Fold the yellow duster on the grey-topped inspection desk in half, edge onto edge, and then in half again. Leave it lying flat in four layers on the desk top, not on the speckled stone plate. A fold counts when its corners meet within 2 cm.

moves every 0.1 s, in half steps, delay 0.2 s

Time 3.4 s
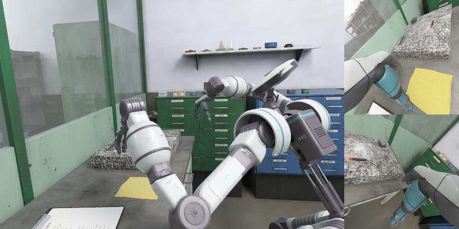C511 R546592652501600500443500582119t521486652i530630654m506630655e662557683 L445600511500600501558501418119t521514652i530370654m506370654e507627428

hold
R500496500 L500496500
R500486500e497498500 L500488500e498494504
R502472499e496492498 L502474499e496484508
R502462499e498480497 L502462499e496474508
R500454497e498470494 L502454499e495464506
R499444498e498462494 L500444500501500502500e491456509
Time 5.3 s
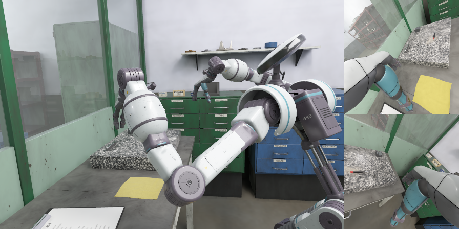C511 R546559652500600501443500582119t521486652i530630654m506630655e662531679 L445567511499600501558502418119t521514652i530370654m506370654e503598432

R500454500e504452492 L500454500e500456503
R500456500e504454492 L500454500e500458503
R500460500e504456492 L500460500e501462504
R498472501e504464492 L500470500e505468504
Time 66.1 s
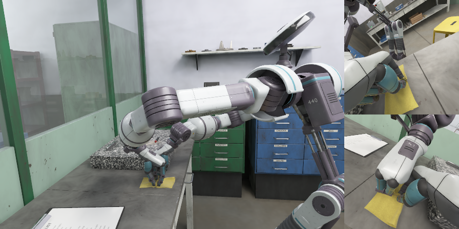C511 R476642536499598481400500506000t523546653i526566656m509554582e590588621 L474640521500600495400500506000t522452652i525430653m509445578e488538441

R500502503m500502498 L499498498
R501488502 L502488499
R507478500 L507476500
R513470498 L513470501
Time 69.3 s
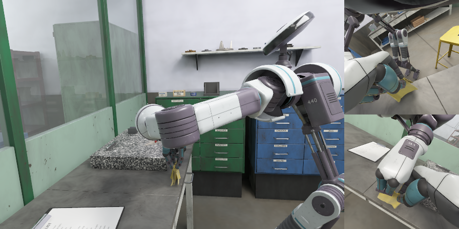C511 R497620534499598481400501506000t522546653i526566656m509556578e596581633 L495619518500600495400501506000t522452652i525430654m509445578e499548424

R436518507 L436516507
R436520507 L437520508
R439526507 L439526507
R443530506 L442530505
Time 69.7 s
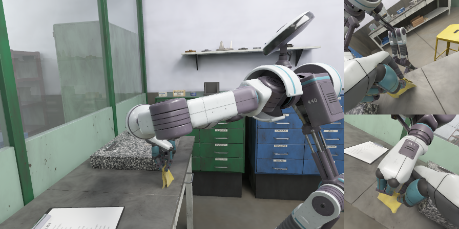C511 R483624535500598481400501506000t522546653i526566656m509556578e590580626 L480623520501600495400501506000t522452652i525430654m509445578e493542432

R446538504 L446536504
R451542503e487518465 L452542505
R461546504 L461546504
R468546503 L470548502
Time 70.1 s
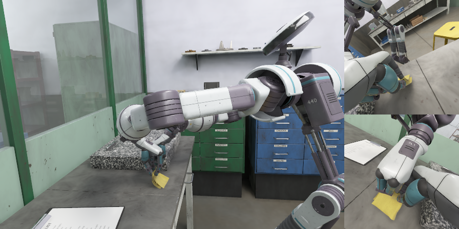C511 R471631536500598481400501506000t522546653i526566656m509556578e586581619 L469629521501600494400501506000t522452652i525430654m509445578e488537441

R478538504 L478538501
R487528502 L486526501
R494514499 L493512500
L498504501
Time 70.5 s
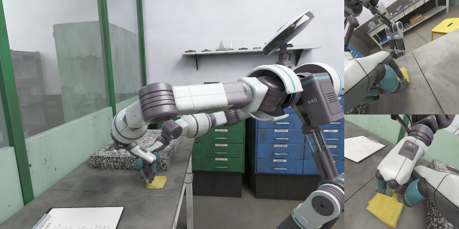C511 R465639537500598480400501506000t522546653i526566656m509556578e585584615 L462638522501600494400501506000t522452652i525430654m509445578e485534447

hold
hold
R503488500 L503488500500500497500
R509472499500500497500 L507472500499500491500
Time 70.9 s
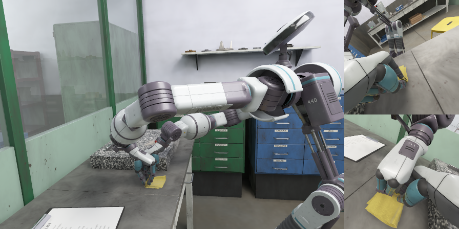C511 R465640537499598481400500506000t522546653i526566656m509556578e585584615 L462639522500600494400501506000t522452652i525430654m509445578e484534448

R523452498501500494500 L520452498499500481500e506506491
R538440498500498493500 L535440497499498474500
R556434496499498491500 L554436493497498468500
R574434494500498490500e515478538 L570436494497498465500
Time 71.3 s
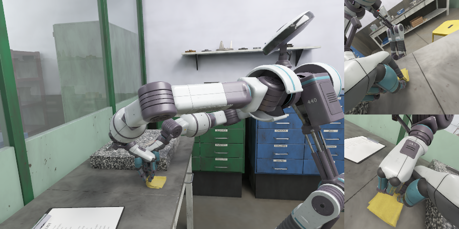C511 R467635537501598481400502506000t522546653i526566656m509556578e585582616 L464634522506600494400507507000t522452652i525430654m509445578e485534447

R590442492499498488500 L585444491497498465500
R598452489499498488500e521464549 L592454491497498465500
R599466490499498488500e519448553 L596468490497498465500
R597480492500498490500e521460546 L595482491498498470500
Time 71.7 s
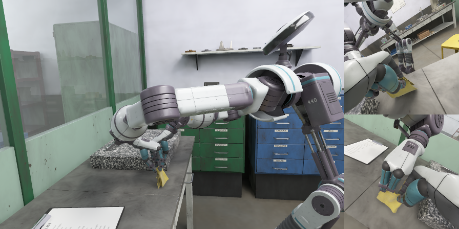C511 R484621535507598480400508505000t522546653i526566656m509556578e589576627 L480620520531595493405531505000t522452652i525430654m509445578e488537440

R589494493499498491500e527490537 L586494490498498480500
R579498493 L576498492
R561502496 L561500493
R544502496 L546502496
